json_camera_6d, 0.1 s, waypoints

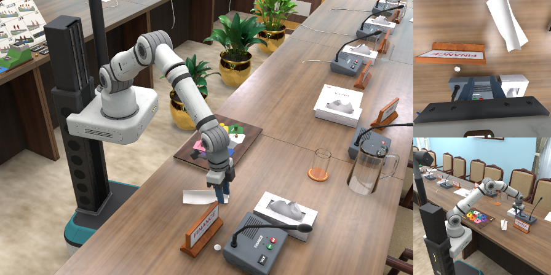R 56 191 1356, 13 84 53, 43 -53 73, 36. Base. Camera 1105, 3 -80 -59
{"arm": {"position": [0.056, 0.191, 1.356], "rotation": [-0.894, -0.132, 0.429, 0.429, -0.533, 0.729], "gripper": 0.036}, "base": [0.000, 0.000, 0.000]}

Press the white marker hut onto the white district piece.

{"arm": {"position": [0.040, 0.243, 1.290], "rotation": [-0.874, -0.141, 0.465, 0.466, -0.518, 0.717], "gripper": 0.036}, "base": [0.000, 0.000, 0.001]}
